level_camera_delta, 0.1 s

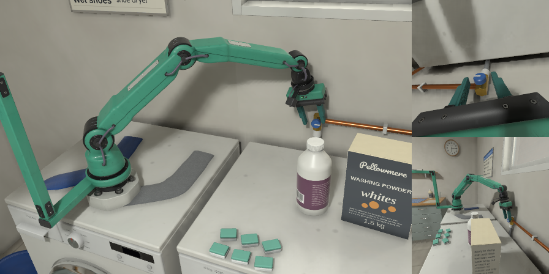R 285 684 1171, 28 96 5, -88 24 42, 48. Camera 823, -5 52 85, 100 9 0

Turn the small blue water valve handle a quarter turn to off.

R506514500499501503500
